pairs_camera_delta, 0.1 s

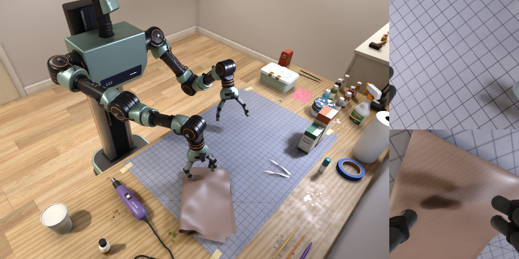R 26 173 1032, 12 76 64, 88 -37 28, 79, tips 0 -49 146, 12 47 147, -12 48 147. L 186 -68 1240, 19 92 36, -98 18 4, 126, tips 0 73 145, 12 -72 147, -12 -71 147. Camera 916, 4 -72 -70

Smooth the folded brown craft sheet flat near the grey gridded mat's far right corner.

R: position x=+7 y=+13 z=-10 rotation rx=-2.4 ry=-3.9 rz=-8.3 grip=+1 thumb thumb_x=+0 thumb_y=+0 thumb_z=+0 index index_x=+0 index_y=+0 index_z=+0 middle middle_x=+0 middle_y=+0 middle_z=+0 | L: position x=+0 y=+0 z=+0 thumb thumb_x=+0 thumb_y=-1 thumb_z=+1 index index_x=+0 index_y=+0 index_z=+0 middle middle_x=+0 middle_y=+0 middle_z=+0
